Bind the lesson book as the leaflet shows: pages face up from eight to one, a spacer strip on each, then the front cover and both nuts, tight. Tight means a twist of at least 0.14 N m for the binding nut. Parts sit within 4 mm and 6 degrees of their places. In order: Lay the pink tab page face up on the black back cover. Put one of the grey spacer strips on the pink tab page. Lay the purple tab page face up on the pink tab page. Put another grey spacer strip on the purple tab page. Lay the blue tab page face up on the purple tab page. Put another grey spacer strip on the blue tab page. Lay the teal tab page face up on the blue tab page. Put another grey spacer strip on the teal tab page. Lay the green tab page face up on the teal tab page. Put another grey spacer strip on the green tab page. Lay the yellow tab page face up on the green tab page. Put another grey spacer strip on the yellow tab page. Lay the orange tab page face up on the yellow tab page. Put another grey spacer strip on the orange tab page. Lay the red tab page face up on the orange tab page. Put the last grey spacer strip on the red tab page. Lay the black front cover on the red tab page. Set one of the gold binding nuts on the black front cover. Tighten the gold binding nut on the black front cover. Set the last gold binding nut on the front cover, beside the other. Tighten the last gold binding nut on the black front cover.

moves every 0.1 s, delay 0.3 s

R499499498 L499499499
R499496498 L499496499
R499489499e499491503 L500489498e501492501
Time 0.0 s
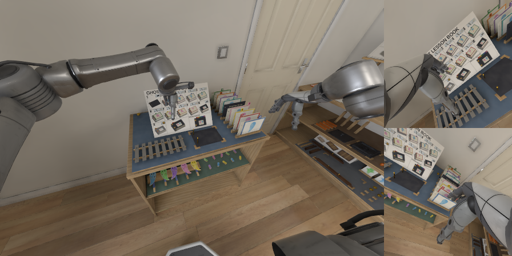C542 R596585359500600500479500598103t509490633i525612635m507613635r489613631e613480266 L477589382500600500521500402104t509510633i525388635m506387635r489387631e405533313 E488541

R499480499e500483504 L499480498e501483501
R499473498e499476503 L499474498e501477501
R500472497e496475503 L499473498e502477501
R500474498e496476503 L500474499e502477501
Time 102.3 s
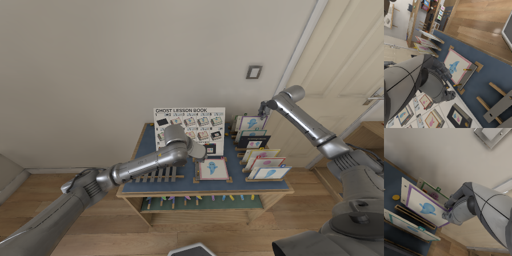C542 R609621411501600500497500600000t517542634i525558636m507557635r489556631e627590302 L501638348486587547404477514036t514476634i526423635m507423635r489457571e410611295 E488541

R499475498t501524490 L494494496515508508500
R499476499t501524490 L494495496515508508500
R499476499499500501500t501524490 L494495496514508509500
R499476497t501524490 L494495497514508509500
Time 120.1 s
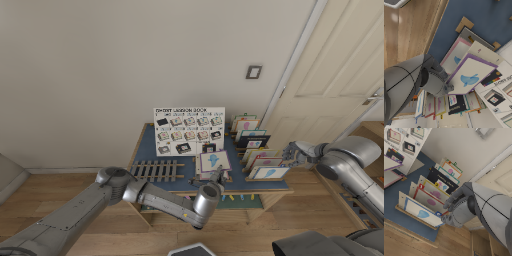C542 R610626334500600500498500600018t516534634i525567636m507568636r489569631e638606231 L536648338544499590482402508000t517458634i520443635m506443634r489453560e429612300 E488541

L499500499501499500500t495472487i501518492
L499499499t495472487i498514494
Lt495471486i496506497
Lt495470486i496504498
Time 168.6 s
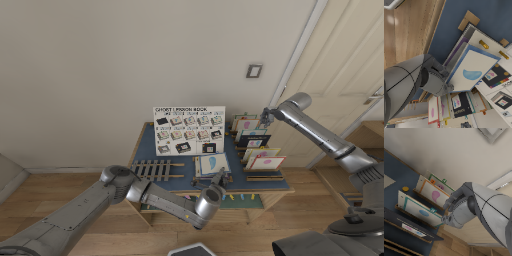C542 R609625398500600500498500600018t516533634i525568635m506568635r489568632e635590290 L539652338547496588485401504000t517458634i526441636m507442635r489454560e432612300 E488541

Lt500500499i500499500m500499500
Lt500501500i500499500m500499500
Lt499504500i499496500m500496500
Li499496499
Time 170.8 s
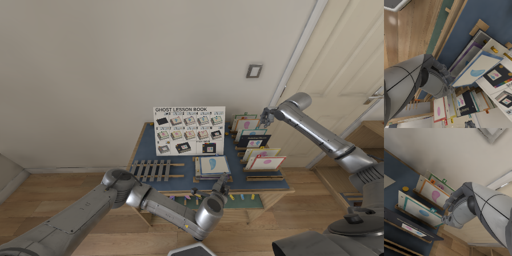C542 R609625398500600500498500600018t516533634i525568636m506568635r489568632e635590290 L540652329547496588485401504010t516462634i525436636m507436636r489454560e433615298 E488541

L499498497r500502507
Lr500501506
Lt500501500r500500504
L499498499t500502500i500499500m499499500
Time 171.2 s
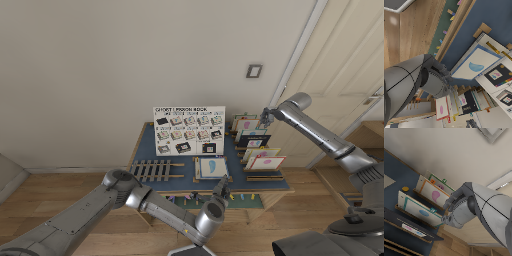C542 R609625398500600500498500600018t516533634i525568636m506568635r489568632e635590290 L540651326548496588485401504010t516462634i525436636m507436636r489456565e433615298 E488541

L498493498
L496486498i500498500m500498500
L494477497500499500500t500501500i500498500
L491472497499498500500t500501500m500498500
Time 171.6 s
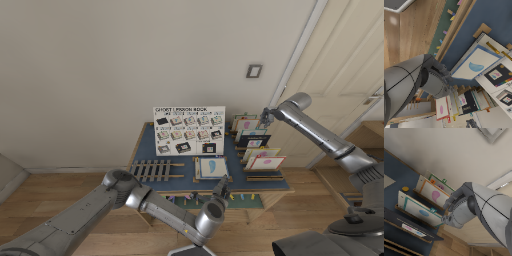C542 R609625398500600500498500600018t516533634i525568635m506568635r489568632e635590290 L539650326547496588485401504011t516463634i525436636m507436636r489457571e433615298 E488541

L487474498495495499500t500502500i500498500m500498500
L483479500491492498500
L482487502488490498500t500502500i500498500m500498500
L482493504487489498500
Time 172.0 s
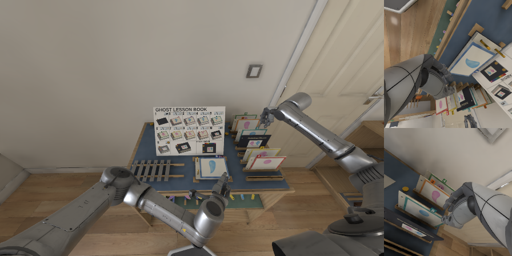C542 R609625398500600500498500600018t516533634i525568635m506568635r489568631e635590290 L538644325547497588485401504014t516465634i525434636m507434636r489457571e431612300 E488541

L482496504487488497500t500502500i500498500m500498500
L482495504487487497500
L483495504487488497500t500502500i500498500m500498500
L483496505487488497500
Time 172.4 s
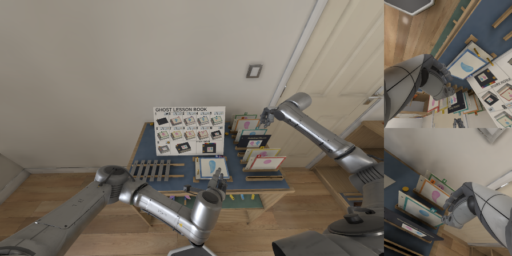C542 R609625398500600500498500600018t516533634i525568635m506568635r489568632e635590290 L531638326537508592482403516019t516467634i525432636m507432636r489457571e428611300 E488541

L482496505487488496500t500502500i500498500m500498500
L482496505487487496500
L483496505488487496500t500502500i500498500m500498500
L483496505488487496500t500502500
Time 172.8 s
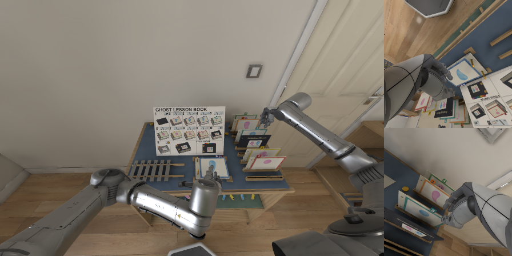C542 R609625398500600500498500600018t516533634i525568635m506568635r489568632e635590290 L522637329521527594473409532023t515469634i525430636m507429636r489457571e425613299 E488541

L483496506488488496500
L482497506488488496500
L482497506488487495500
L483497505489487495500
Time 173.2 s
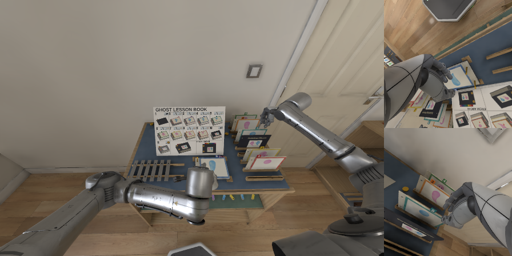C542 R609625398500600500498500600018t516533634i525568635m506568635r489568631e635590290 L515636330508541591462417541027t515471634i525428636m507428636r489457571e423614297 E488541

L483498506489487495500
L482498506489487495500
L482498506489487494500
L482499506489487494500
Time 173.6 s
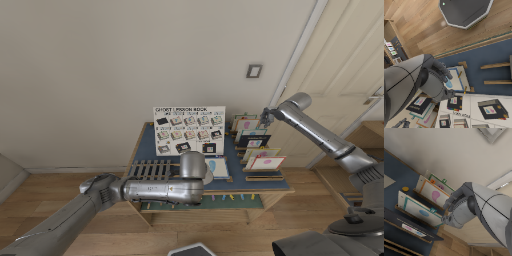C542 R609625398500600500498500600018t516533634i525568635m506568635r489568632e635590290 L507636333494558582448429547029t515472634i525427636m507427636r489457571e420616295 E488541

L482499506489487494500
L482499506489487494500
L481500506490487494500
L481501506490487494500
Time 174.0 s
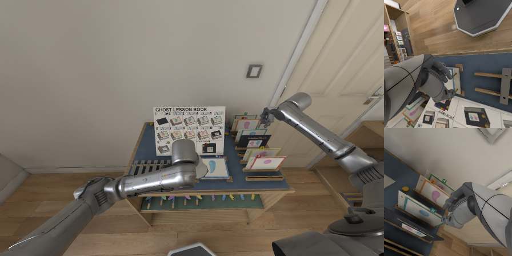C542 R609625398500600500498500600018t516533634i525568635m506568635r489568632e635590290 L499637335486571569434441546029t515472634i525427636m507427636r489457571e417618292 E488541

L481500507490488494500e495506492
L481500506489488493500
L481501506490487493500
L481502506490487493500
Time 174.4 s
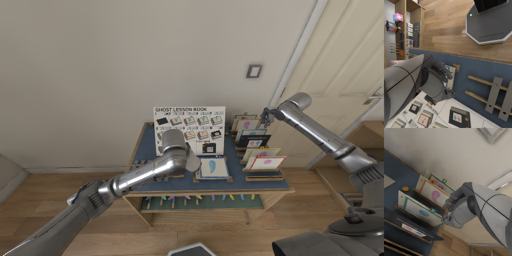C542 R609625398500600500498500600018t516533634i525568636m506568635r489568632e635590290 L492637337481582554421454541029t515472634i525427636m507427636r489457571e414620289 E488541

L481502507490487493500
L481501506490488493500
L480502506490488492500
L480502506490487492500
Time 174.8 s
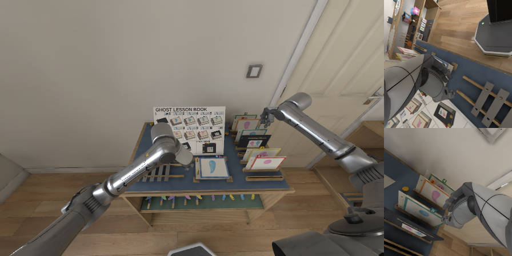C542 R609625398500600500498500600018t516533634i525568636m506568635r489568632e635590290 L484639340482591538411469532029t515472634i525427636m507427636r489457571e412622285 E488541

L480502506490488492500
L480502506491488493500
L481502506491489493500
L483504505492490493500
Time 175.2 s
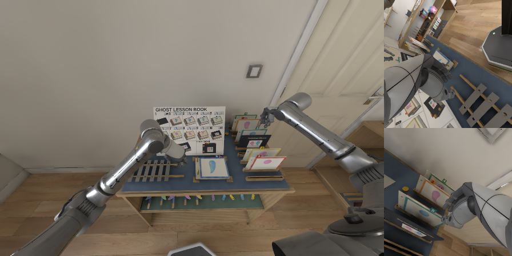C542 R609625398500600500498500600018t516533634i525568636m506568635r489568632e635590290 L477640342487597521403483519029t515472634i525427636m507427636r489457571e408624282 E488541

L485508504493491494500e499506492
L486513503494492495500
L490517502496495496500
L494520501498498498500
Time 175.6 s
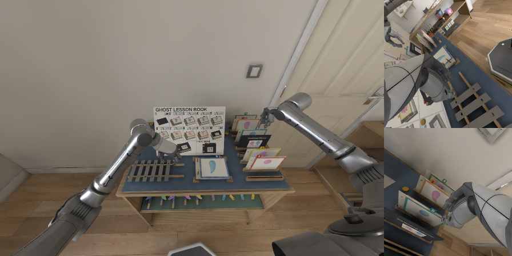C542 R609625398500600500498500600018t516533634i525568636m506568635r489568632e635590290 L470641344495600507400495505029t515472634i525427636m507427636r489457571e406625279 E488541

L498520500
L499517499
L499512499
L499508499
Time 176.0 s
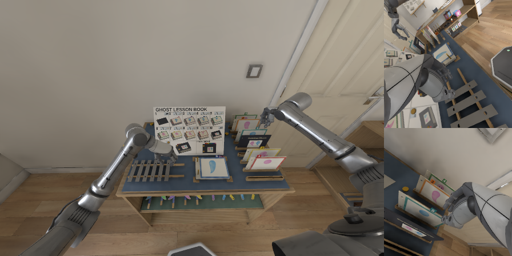C542 R609624398500600500498500600018t516533634i525568635m506568635r489568632e636590290 L466648345501600500400501497029t515472634i525427636m507427636r489457571e406628275 E488541

L499504499
hold
L500500499500499500500
hold
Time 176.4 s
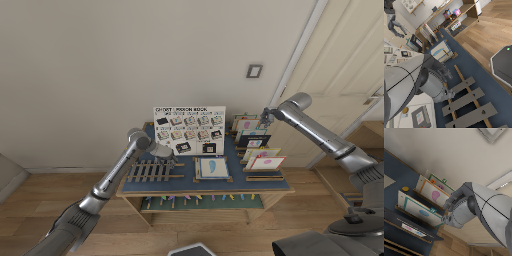C542 R609625398500600500498500600018t516533634i525568636m506568635r489568632e635590290 L466654345500600500400500497029t515472634i525427636m507427636r489457571e406629273 E488541

hold
L499502499
L498506499
L498509499500501500500
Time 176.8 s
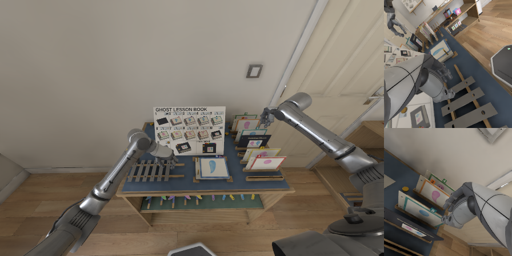C542 R609625398500600500498500600018t516533634i525568635m506568635r489568632e635590290 L466655345500600500400500496029t515472634i525427636m507427636r489457571e406629273 E488541

L498510500
L499510500
L499509499
L499507499
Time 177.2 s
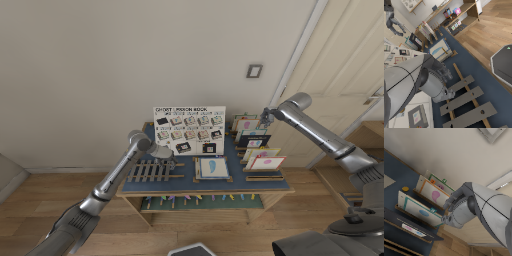C542 R609625398500600500498500600018t516533634i525568635m506568635r489568632e635590290 L466657345500600500400500497029t515472634i525427636m507427636r489457571e406630272 E488541

L500506499
L501504499
L502503499
L502502499
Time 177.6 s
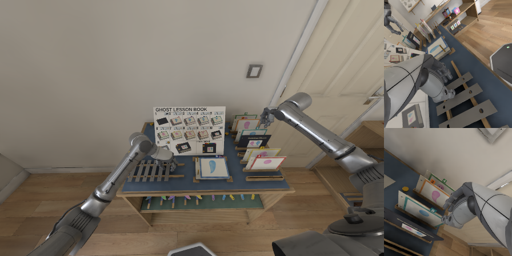C542 R609625398500600500498500600018t516533634i525568636m506568635r489568632e635590290 L466661345500600499400500497029t515472634i525427636m507427636r489457571e406630271 E488541

hold
L500500499
hold
hold
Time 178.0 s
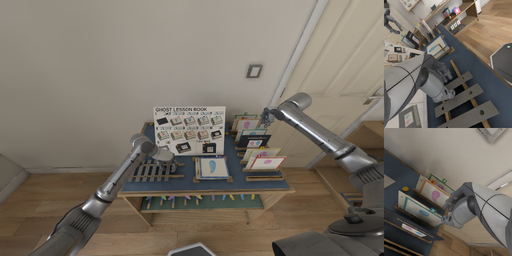C542 R609625398500600500498500600018t516533634i525568635m506568635r489568632e635590290 L467663345500600500400500497029t515472634i525427636m507427636r489457571e407631271 E488541

hold
Lt501496500i500504500m500504500
Lt501495500i500505500m500506500
Lt501495500i500506500m500506500
Lt501496500i500506500m500506500
Lt500501500i500506500m500501500
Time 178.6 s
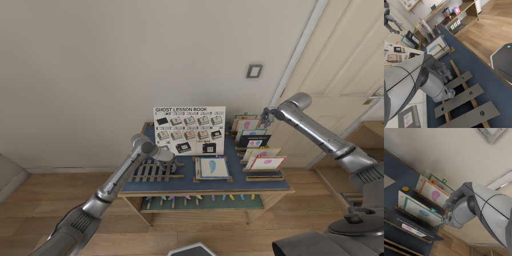C542 R609625398500600500498500600018t516533634i525568636m506568635r489568631e635590290 L467663345500600500400500497024t515470634i525429636m507429636r489457571e407631271 E488541

Lt500496499i500502499m500502499
Lt501491498i499502499m500503498r500500498
Lt501488497i499502499m500504498r500500497
Lt501489497i499504498m500505498r500500497
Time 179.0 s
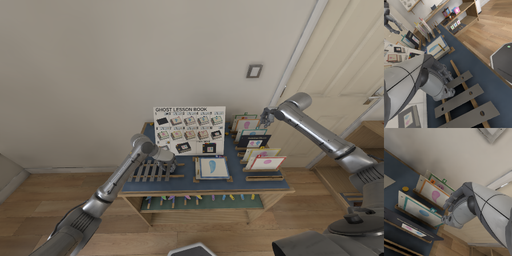C542 R609625398500600500498500600018t516533634i525568636m506568635r489568632e635590290 L467663345500600500400500497019t515469635i526434636m507434636r489457571e407631271 E488541

Lt501490497i500505498m499506498r500500497
Lt501491498r500500497
Lt501491498r500500497
hold
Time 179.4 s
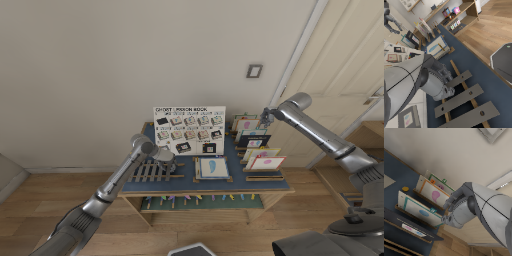C542 R609625398500600500498500600018t516533634i525568636m506568635r489568632e635590290 L467663345500600500400500497017t516467634i525434635m507434636r489457568e407631271 E488541

L500498499t501490497i499505499m500505498r500499497
L500494499
L500490498
L499486498t501490497r500499498e502498504
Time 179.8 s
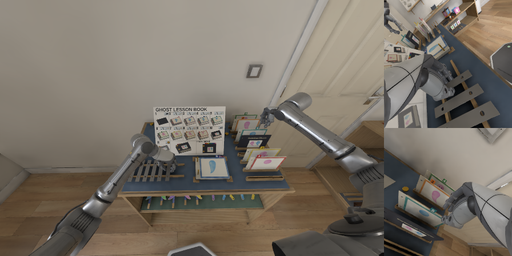C542 R609625398500600500498500600018t516533634i525568635m506568635r489568632e635590290 L467663345500600500400500497017t516467634i526434635m506434635r489456564e407631271 E488541

L502483499
L508480500
L514479500t501490498r500499499
L520479499
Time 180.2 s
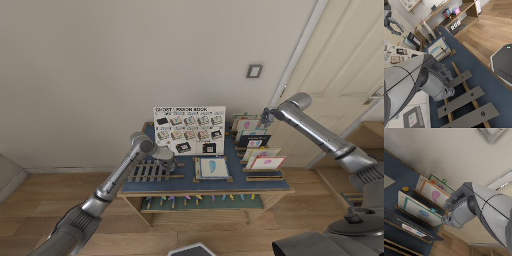C542 R609625398500600500498500600018t516533634i525568636m506568635r489568632e635590290 L467659345500600500400500497017t516467634i526434636m507434635r489455561e407630272 E488541

L525481499
L530485500
L533490502500500499500
L533495502
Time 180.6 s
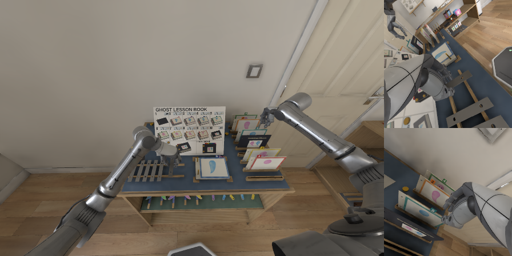C542 R609625398500600500498500600018t516533634i525568635m506568635r489568632e635590290 L472652345500600500400500497017t516467634i526434636m507434635r489454560e410629276 E488541

L531498502e513493514
L529498502e505489516
L526499502e501486517
L524499502e504489514
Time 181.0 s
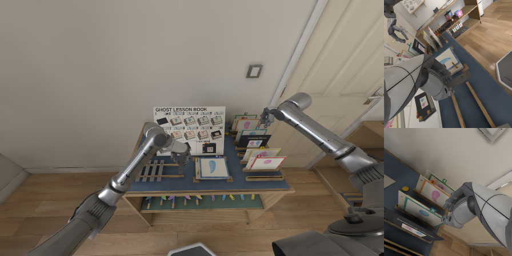C542 R609625398500600500498500600018t516533634i525568635m506568635r489568631e635590290 L485648346500600499400500497017t516467634i526434636m507434635r489454560e417628281 E488541

L522499501e506490512
L520500501e504490512
L517501500e501489511
L514502500e501491510
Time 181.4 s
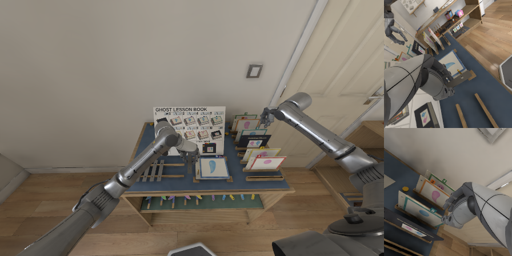C542 R609624398500600500498500600018t516533634i525568635m506568635r489568631e635590290 L498647348500600499400500497017t516467634i526434636m507434635r489454560e419623287 E488541

L511503500e502493507
L508504500e501494506
L506504499
L504503499
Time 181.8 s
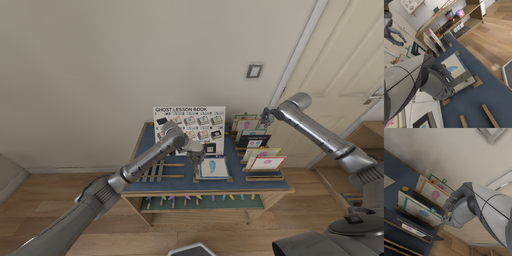C542 R609624398500600500498500600018t516533634i525568635m506568635r489568631e635590290 L505648348500600499400500497017t516467634i526434636m507434635r489454560e420619292 E488541

L503501499
hold
hold
hold
